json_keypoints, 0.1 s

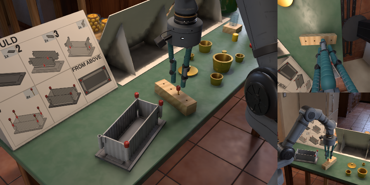R 537 -248 99, 1 0 -100, -88 -47 -1, 28. Base. Camera 106 425 614, 55 -60 -58, -75 -66 -2
{"arm": {"points": [535.9, -248.4, 219.4, 558.1, -236.6, 99.6, 515.2, -259.2, 99.2]}, "base": [0.0, 0.0, 0.000]}

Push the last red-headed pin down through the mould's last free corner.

{"arm": {"points": [536.2, -247.5, 216.6, 558.5, -235.9, 96.8, 515.7, -258.6, 96.4]}}
